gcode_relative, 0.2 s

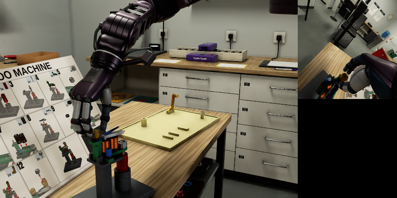R 499 75 175, 0 -1 -100, 63 77 -1, 27, tips 13 19 104, 19 58 105, 5 59 105, -8 35 48, -18 34 44. Base. Camera 435 683 402, -6 -96 -27, -100 7 0

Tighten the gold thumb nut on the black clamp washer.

G91 G1 X0.6 Y-0.1 Z-0.4 A0.3 B0.2 C16.4 S33.6
M100 (thumb) 0.0 0.9 0.3
M100 (index) -0.2 -1.2 0.0
M100 (ring) 0.0 -1.3 3.5
M100 (little) 0.0 -1.2 2.4
